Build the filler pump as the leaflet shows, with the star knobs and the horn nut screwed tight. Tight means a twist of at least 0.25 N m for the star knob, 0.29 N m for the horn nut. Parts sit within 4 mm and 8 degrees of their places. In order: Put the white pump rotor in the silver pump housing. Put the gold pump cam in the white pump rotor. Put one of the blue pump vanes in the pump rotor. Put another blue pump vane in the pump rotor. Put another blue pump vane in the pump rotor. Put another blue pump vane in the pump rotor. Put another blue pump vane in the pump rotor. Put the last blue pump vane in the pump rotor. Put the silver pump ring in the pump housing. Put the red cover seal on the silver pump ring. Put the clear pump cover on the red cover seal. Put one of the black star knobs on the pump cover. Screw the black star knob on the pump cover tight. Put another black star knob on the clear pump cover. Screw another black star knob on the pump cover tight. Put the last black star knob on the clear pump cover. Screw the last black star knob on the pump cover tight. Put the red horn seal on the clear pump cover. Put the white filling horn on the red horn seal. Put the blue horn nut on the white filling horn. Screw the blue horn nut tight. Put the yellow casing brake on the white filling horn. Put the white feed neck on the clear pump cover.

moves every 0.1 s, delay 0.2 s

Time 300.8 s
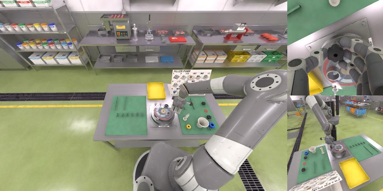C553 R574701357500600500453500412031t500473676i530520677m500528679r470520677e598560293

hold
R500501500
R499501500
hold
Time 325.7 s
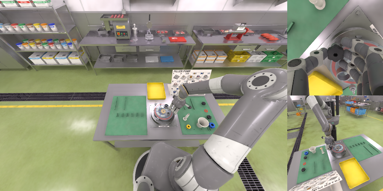C553 R575702357500600500414500448031t500473676i530522677m500528678r470521677e594558294

R499500499500546500500
R499500498500546500500
R499500499500546500500
R499500499500545500500
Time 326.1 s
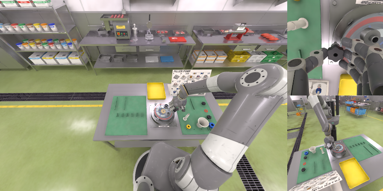C553 R575702356500600500400500508031t500473676i530522677m500528678r470521677e589556295

R498500499500543500500
R498499499500536500500
R499499499500526500500
R499500499499513500500
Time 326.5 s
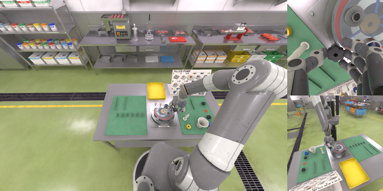C553 R575702355500600500433500574031t500473676i530522677m500528678r470521677e580553297

hold
R499500500500500500500
hold
hold
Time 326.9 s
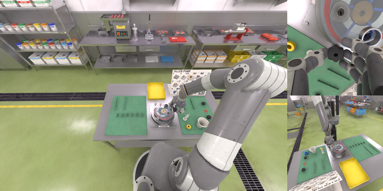C553 R575702355500600500447500585031t500473676i530522677m500528678r470521677e579553298

R498499500500509500500
R498499500500520500500
R498500500500532500500
R498500500500541500500
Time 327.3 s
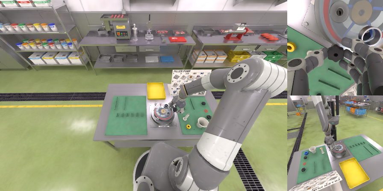C553 R574702355500600500456500590032t500473676i530522677m500528678r470521677e577552298

R499500500500545500500
R499500500500546500500i500499500m500490498r500499500e486498504
R499500500500546500500
R499500500500545500500
